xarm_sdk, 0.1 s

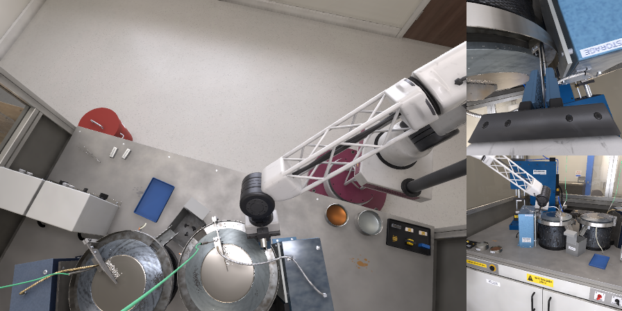R 568 633 297, -33 53 -79, -92 -38 13, 9. Camera 645 694 1137, 11 -34 -94, -96 -29 -1
arm.set_servo_cartesian([567.8, 633.5, 297.4, 170.8, 37.2, -73.3])
arm.set_gripper_position(82)

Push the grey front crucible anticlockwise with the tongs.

arm.set_servo_cartesian([578.9, 623.7, 296.5, 171.6, 36.1, -72.8])
arm.set_gripper_position(39)
